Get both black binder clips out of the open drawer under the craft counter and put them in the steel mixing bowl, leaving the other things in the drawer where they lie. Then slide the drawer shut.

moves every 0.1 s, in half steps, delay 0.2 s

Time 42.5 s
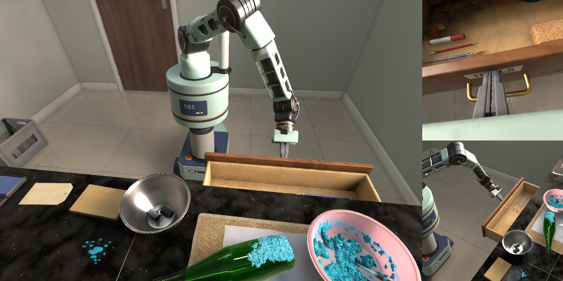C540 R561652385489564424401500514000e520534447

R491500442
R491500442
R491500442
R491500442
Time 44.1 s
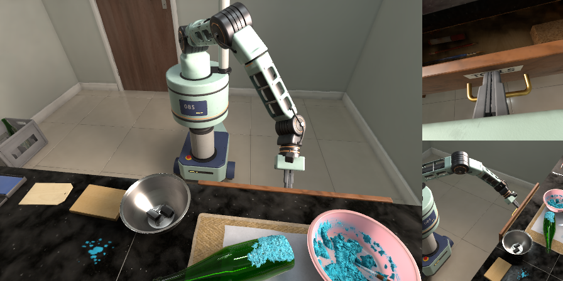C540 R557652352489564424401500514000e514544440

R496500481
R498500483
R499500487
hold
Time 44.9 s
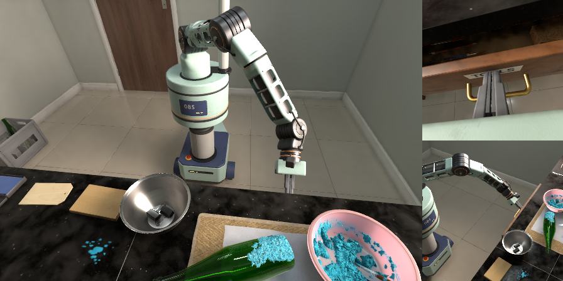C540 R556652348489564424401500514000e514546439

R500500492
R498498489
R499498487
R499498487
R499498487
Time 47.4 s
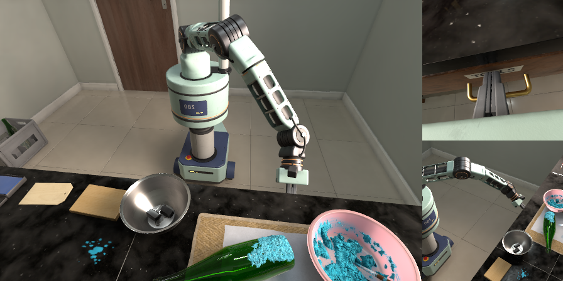C540 R555652339489564424401500514000e513551437

hold
hold
hold
hold
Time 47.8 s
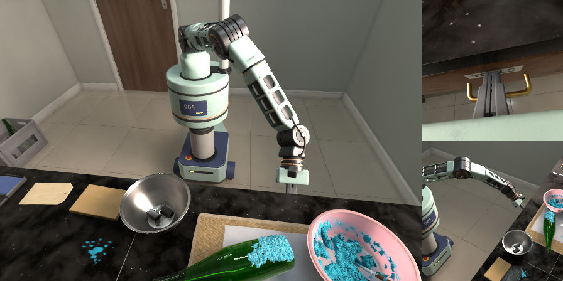C540 R555652339489564424401500514000e513551437

hold
R501496506
R503494515
R505488532
R507484547
R508476562
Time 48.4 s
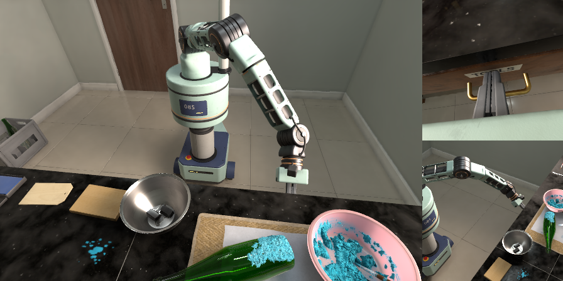C540 R555652341489564424401500514000e513550437

R508470570500500500518
R511464575
R511460575500500500539
R511456573
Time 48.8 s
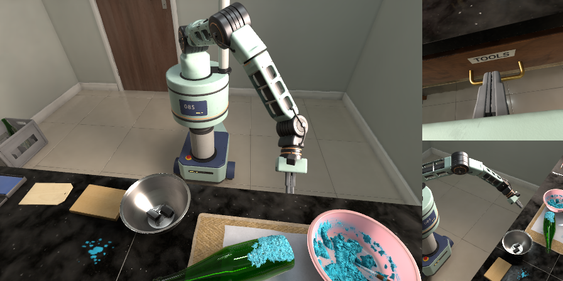C540 R557648351490564424401501514003e514541440

R510452570500502500536
R510448568
R509448564500500500522
R508448560
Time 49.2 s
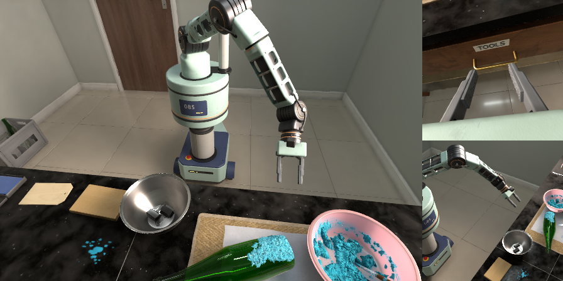C540 R558640362490564424401501514059e514531445

R506452551501500502507
R505462540
R504472528
hold
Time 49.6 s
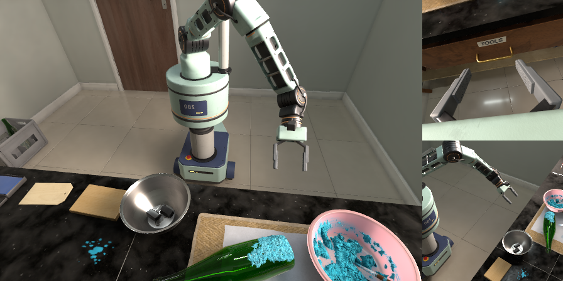C540 R560633371489564424401500514080e514523450

R500492508
hold
hold
R500498500
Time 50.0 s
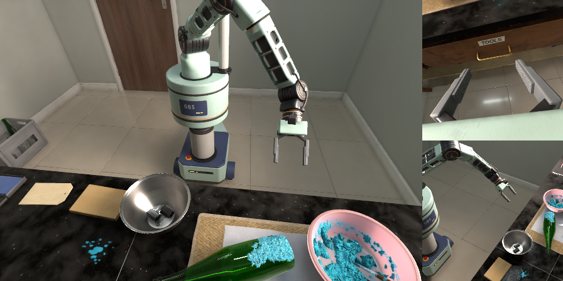C540 R560631372489564424401500514080e514521451

hold
hold
hold
hold
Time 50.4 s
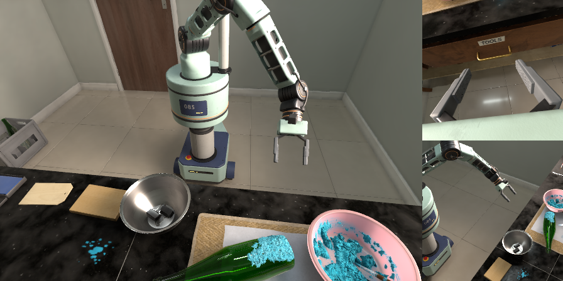C540 R560631372489564424401500514080e514521451

hold
hold
hold
hold
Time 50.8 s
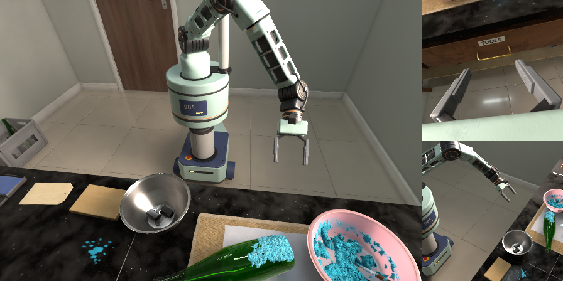C540 R560631372489564424401500514080e514521451

done
